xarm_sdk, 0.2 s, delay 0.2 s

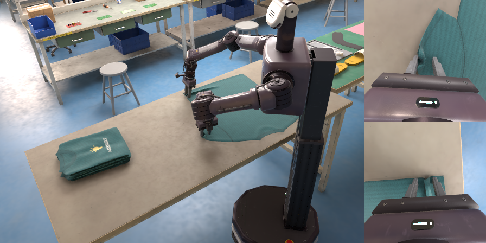R 605 -461 16, 15 10 -98, 57 -82 0, 38. L 423 -58 16, 15 -21 -97, -82 -57 0, 37. Base. Camera 162 1372 1147, 21 -79 -58, -98 -21 -8
right.set_servo_cartesian([604.9, -460.9, 15.7, 179.9, -10.2, 35.0])
right.set_gripper_position(297)
left.set_servo_cartesian([422.7, -58.2, 16.3, -180.0, -15.1, -55.1])
left.set_gripper_position(283)
base.move(0.0, 0.0, 0.0)

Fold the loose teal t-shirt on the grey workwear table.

right.set_servo_cartesian([601.9, -455.6, 14.2, 180.0, -10.2, 35.1])
right.set_gripper_position(240)
left.set_servo_cartesian([415.6, -62.2, 13.6, -180.0, -15.0, -55.1])
left.set_gripper_position(161)
